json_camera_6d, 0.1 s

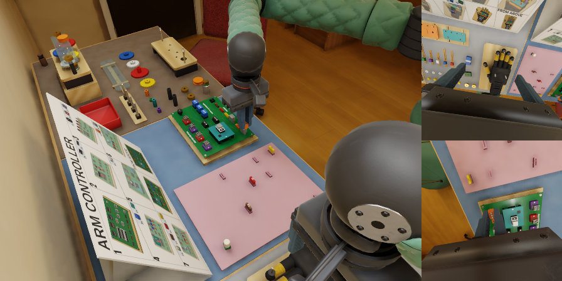R 92 -49 823, 6 70 71, -87 39 -31, 11. L 143 176 370, 6 71 71, -46 -61 65, 110. Camera 628, -6 -70 -71
{"right": {"position": [0.092, -0.049, 0.823], "rotation": [0.496, 0.592, -0.635, -0.866, 0.391, -0.312], "gripper": 0.011}, "left": {"position": [0.143, 0.176, 0.370], "rotation": [-0.887, 0.363, -0.286, -0.459, -0.609, 0.647], "gripper": 0.110}}

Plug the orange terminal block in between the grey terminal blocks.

{"right": {"position": [0.078, -0.069, 0.848], "rotation": [0.496, 0.595, -0.632, -0.866, 0.391, -0.311], "gripper": 0.006}, "left": {"position": [0.143, 0.176, 0.371], "rotation": [-0.887, 0.363, -0.286, -0.458, -0.610, 0.646], "gripper": 0.110}}
